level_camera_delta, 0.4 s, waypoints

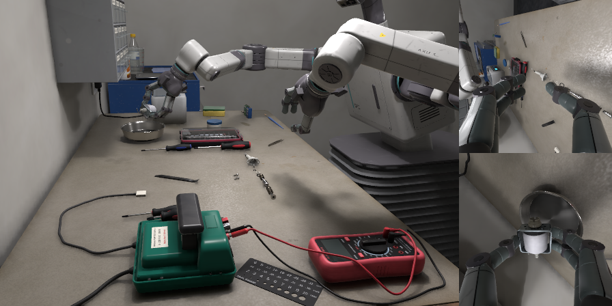R -264 279 1229, -64 77 4, 64 56 -53, 44, tips 0 -31 145, 12 30 146, -12 30 146. L 158 216 876, -19 64 74, 19 76 -62, 31, tips 0 24 145, 12 -23 147, -12 -23 146. Camera 381, 1 33 94, 100 -2 0

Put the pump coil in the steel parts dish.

R472536503500500500485t500528491i500476492m500475492 L500500500t500500500i500500500m500500500
